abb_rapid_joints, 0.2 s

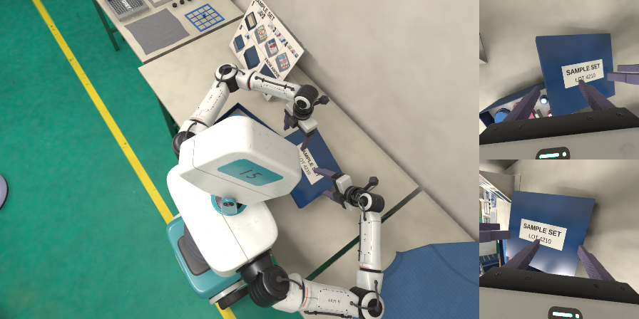R joints 63 40 -62 100 -83 69 -133, 469 -32 105, 0 66 -75, 6 -75 -66, 100. L joints 91 39 -75 102 93 -103 66, 459 163 178, 3 -2 -100, 4 -100 2, 100. Torso joints 323. Base. Camera -50 -234 1214, 23 37 -90, 86 -51 1
T_ROB_R: MoveAbsJ [62.9,39.8,-62.4,99.6,-83.4,69.1,-132.9], vmax, fine, tool0;
T_ROB_R: g_MoveTo 99.6;
T_ROB_L: MoveAbsJ [91.3,38.6,-75.4,101.7,92.9,-102.9,65.8], vmax, fine, tool0;
T_ROB_L: g_MoveTo 100.4;
Set_torso [322.8];
Set_base [0.0,0.0,0.0];

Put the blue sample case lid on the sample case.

T_ROB_R: MoveAbsJ [61.7,40.4,-62.1,98.0,-82.8,68.5,-135.3], vmax, fine, tool0;
T_ROB_L: MoveAbsJ [90.8,36.9,-76.0,100.6,92.0,-102.7,65.8], vmax, fine, tool0;
Set_base [-0.1,0.0,0.0];
